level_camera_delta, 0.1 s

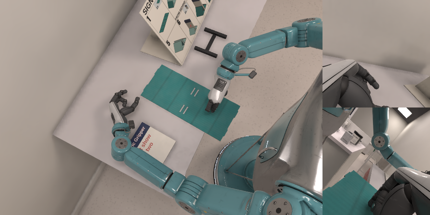R 121 954 315, -15 93 -33, -51 -36 -78, 0, tips 21 44 80, 17 47 124, 6 44 74. L -190 925 369, 50 39 78, 84 0 -54, 26, tips 15 -18 124, 15 -75 125, 6 -43 74. Base. Camera 973, -7 94 33, 100 8 0

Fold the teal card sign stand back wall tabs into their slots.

R534496477503499484500t500500501i500499500m500500501 L498520506499500500499t500500500i500500500m500500500 B500500500
